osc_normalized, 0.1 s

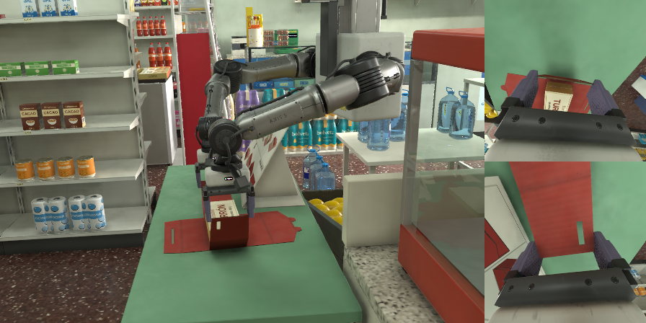R 537 86 921, 0 -2 -100, 99 -13 0, 86. L 593 510 995, 0 6 -100, 99 -13 0, 85. Base. Camera 816 1453 1412, -25 -92 -29, -96 27 -4

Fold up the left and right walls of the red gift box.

[0.010, 0.064, 0.088, -0.020, 0.002, -0.001, -0.74, -0.015, -0.079, 0.033, 0.009, 0.007, -0.011, -0.68, 0.000, 0.000, 0.000]
